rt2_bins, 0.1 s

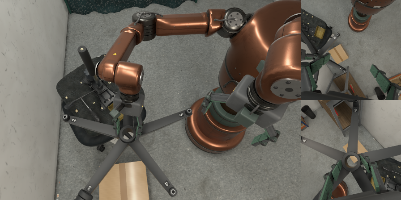R 701 -315 1066, 39 17 -91, 40 -92 0, 71. L 554 -44 1303, 0 0 -100, 0 100 0, 138. Camera 819 -111 1817, -34 -26 -90, -61 79 0

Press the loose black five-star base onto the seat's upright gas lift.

0 122 112 137 127 128 125 142 128 128 128 128 128 128 0
